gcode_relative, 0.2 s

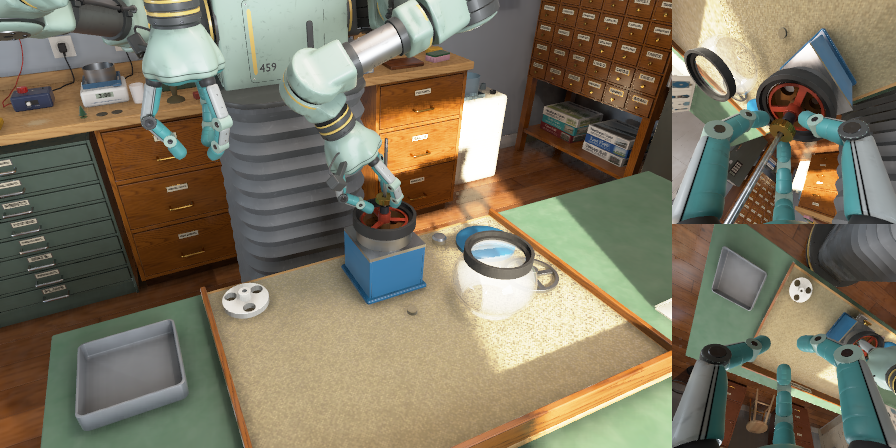R 498 -224 1137, 0 0 -100, -5 100 0, 36, tips 0 -26 147, 22 13 147, -22 13 147. L 455 59 971, 7 47 -88, -12 -87 -47, 38, tips 0 27 147, 24 -14 147, -23 -13 146. Base. Camera 1120 -246 1393, -80 26 -55, 33 94 -3

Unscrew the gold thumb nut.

T1 G91 G1 X0.0 Y0.0 Z0.0 A0.0 B0.0 C0.0 S36.0
T2 G91 G1 X-0.5 Y0.7 Z0.0 A0.0 B0.0 C-18.2 S38.5
